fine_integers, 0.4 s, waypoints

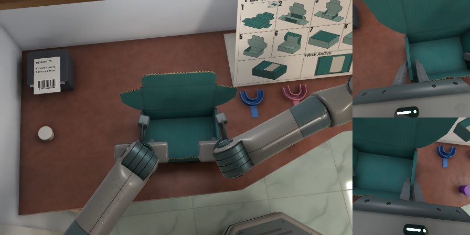R 502 184 28, 40 -8 -91, -21 -98 0, 8. L 545 386 43, 40 -8 -91, -21 -98 0, 28. Base. Camera 254 376 1072, 32 -9 -94, -26 -96 0
50162,18417,2810,30168,-3167,6378,828,54490,38623,4281,30175,-3154,6405,2761,0,0,0

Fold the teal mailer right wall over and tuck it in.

50168,18211,2011,30164,-3164,6358,2327,55158,34556,11401,27719,-3074,2915,2367,-1,2,1
